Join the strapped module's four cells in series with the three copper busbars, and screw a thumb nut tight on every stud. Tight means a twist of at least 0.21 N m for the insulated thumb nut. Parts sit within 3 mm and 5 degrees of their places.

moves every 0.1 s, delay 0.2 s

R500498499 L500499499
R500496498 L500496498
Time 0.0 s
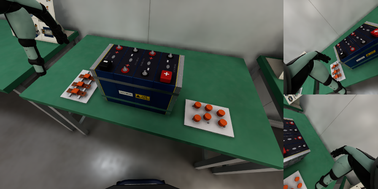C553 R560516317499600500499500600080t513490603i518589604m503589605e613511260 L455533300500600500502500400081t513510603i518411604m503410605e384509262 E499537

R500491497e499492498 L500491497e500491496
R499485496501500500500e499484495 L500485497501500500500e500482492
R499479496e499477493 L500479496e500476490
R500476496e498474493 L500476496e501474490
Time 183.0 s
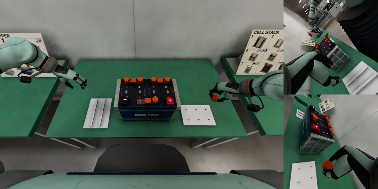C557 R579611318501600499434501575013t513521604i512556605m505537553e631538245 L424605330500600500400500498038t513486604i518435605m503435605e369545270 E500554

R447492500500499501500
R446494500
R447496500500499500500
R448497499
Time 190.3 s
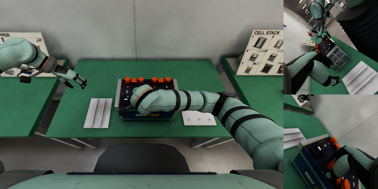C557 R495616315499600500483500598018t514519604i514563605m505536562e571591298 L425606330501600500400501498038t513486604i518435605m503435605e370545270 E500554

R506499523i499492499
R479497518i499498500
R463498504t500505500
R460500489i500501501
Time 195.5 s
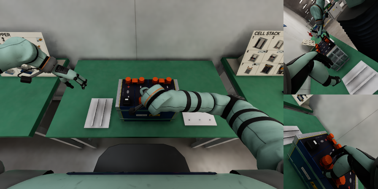C557 R503617317499600500482500598020t513519604i514567606m505536562e580592296 L425606330501600500400501498038t513486604i518435605m503435605e371545270 E500554

R498498500i499500500
Ri500502501
Ri500501500
hold
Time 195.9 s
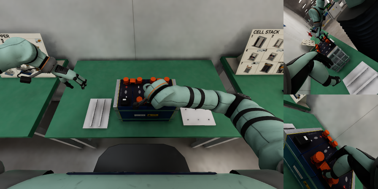C557 R503617320499600499483500599017t513518605i512560605m505536562e580590296 L424605330500600500400500498038t513486604i518435605m503435605e368545269 E500554

R497499504
R486500514
R473499511
R463499497
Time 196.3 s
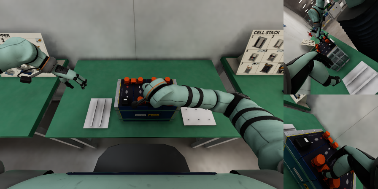C557 R502617322499600499483500599018t512517605i513561605m505536562e580590296 L424605330500600500400500498038t513486604i518435605m503435605e369545270 E500554

R468497482t507504500
R483497473t515511501
R508499475t510509499
R533498485t502502500
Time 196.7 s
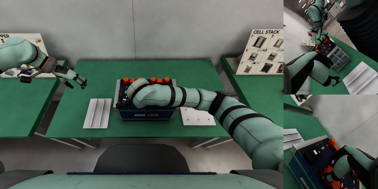C557 R489616319499600499483501599021t510514605i513561605m505536562e566591299 L424605330500600500400500498038t513486604i518435605m503435605e368545270 E500554

R542499501t500499500e540494494
R539502520i497494499
R520502526t499499500i498486499
R491500526i500496499
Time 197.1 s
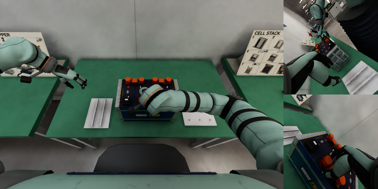C557 R502617316499600500483500598020t514519604i513567606m505536562e578592295 L425606330501600500400501498038t513486604i518435605m503435605e371545269 E500554

R469500514i500499500
R459499498t501510499i500501500
R467499483t502515499
R486499472t511519500
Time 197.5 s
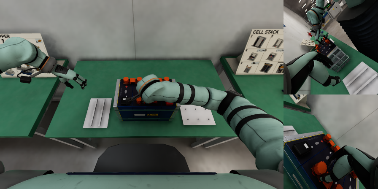C557 R495617325500600499483501599029t507507604i513560605m505536562e574590299 L424605330500600500400500498038t513486604i518435605m503435605e368545270 E500554

R511499472t506511499
R533498482t501501500
R540498499t499497500
R537498517t499496501
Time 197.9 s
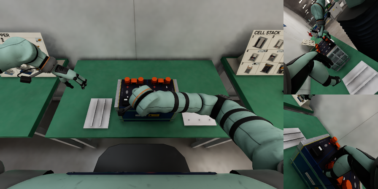C557 R494617314499600499483500599015t514522604i514563605m505536562e570594296 L425606330501600499400501498038t513486604i518435605m503435605e370545269 E500554

R517497524i498485499e514486505
R488497525i500496500
R466498514i500499500
R457499498t500507499i500501500
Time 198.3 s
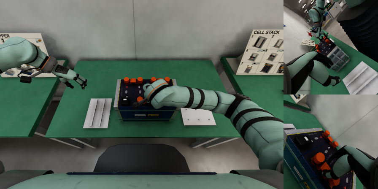C557 R502617322499600499483501599020t513515605i513560605m505536562e580591296 L424605330500600500400500498038t513486604i518435605m503435605e368545270 E500554

R467499482t503511499
R485498471t514516500
R509499473t506508499
R532498485t501501500
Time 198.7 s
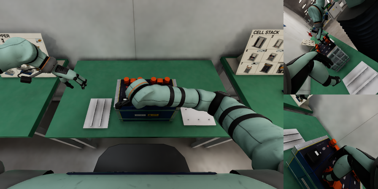C557 R489617319500600499483501599020t511516604i513560605m505536562e567591299 L424606330500600500400500498038t513486604i518435605m503435605e369545270 E500554

R540497502
R536497520t499498501
R526497531i491494499
R502498528i494490499
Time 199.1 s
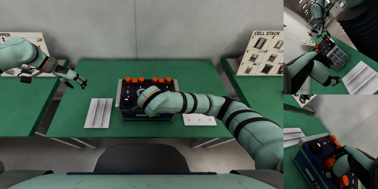C557 R499616315498600499481501598020t513519604i522568606m505536562e577594296 L425606330501600500400501498038t513486604i518435605m503435605e372545270 E500554

R476499515i499497500
R460498495i500500501e460500511
R464497478i500501500
R479497468t515504502
